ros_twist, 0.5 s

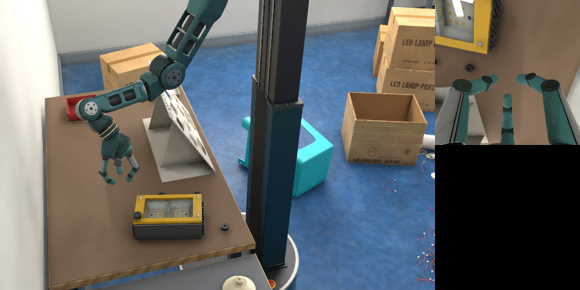R 454 183 123, 0 0 -100, 86 -51 0, 40, tips 0 -28 152, 24 14 153, -25 14 152. Base. Camera 465 1436 1117, -20 -79 -58, -97 25 0

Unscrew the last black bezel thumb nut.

twist: {linear: {x: -0.001, y: 0.003, z: 0.000}, angular: {x: 0.00, y: 0.00, z: 0.00}}
gripper: {position: 0.040}
thumb: {thumb_x: 0.000, thumb_y: 0.000, thumb_z: 0.000}
index: {index_x: 0.000, index_y: 0.000, index_z: 0.000}
middle: {middle_x: 0.000, middle_y: 0.000, middle_z: 0.000}
cmd_vel: {linear: {x: 0.071, y: 0.008}, angular: {z: 0.431}}
